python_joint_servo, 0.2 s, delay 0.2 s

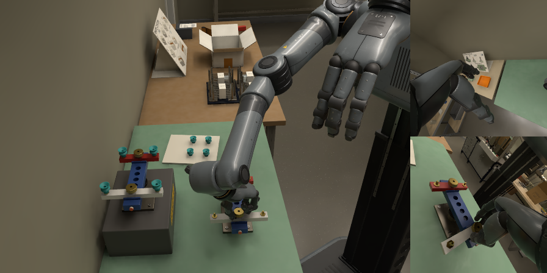R joints 69 10 -69 38 96 -106 -143, 555 -63 110, -1 1 -100, -100 -5 1, 30, tips 17 23 123, 26 70 125, 6 70 125, -13 40 66. L joints 112 79 -77 90 -93 90 -129, 573 217 589, 0 0 -100, -95 -31 0, 96, tips 17 13 122, 29 -106 123, 6 -107 125, -18 -107 121. Torso joints 814. Base. Camera 982 519 875, -40 -71 -58, -85 52 -4
right.servo_j([1.213, 0.179, -1.209, 0.667, 1.668, -1.854, -2.488])
right.gripper.move(0.030)
right.move_thumb(0.017, 0.023, 0.123)
right.move_index(0.026, 0.070, 0.125)
right.move_middle(0.006, 0.070, 0.125)
right.move_ring(-0.013, 0.040, 0.066)
left.servo_j([1.953, 1.381, -1.336, 1.563, -1.630, 1.577, -2.247])
left.gripper.move(0.096)
left.move_thumb(0.017, 0.013, 0.122)
left.move_index(0.029, -0.106, 0.123)
left.move_middle(0.006, -0.107, 0.125)
left.move_ring(-0.018, -0.107, 0.121)
torso.move(0.814)
base.move(0.000, 0.000, 0.000)

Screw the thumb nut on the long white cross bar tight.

right.servo_j([1.213, 0.185, -1.202, 0.670, 1.672, -1.855, -2.474])
right.gripper.move(0.007)
right.move_thumb(0.017, 0.033, 0.121)
right.move_index(0.025, 0.061, 0.124)
right.move_middle(0.006, 0.062, 0.122)
right.move_ring(-0.013, 0.040, 0.065)
left.servo_j([1.953, 1.381, -1.336, 1.564, -1.630, 1.577, -2.247])
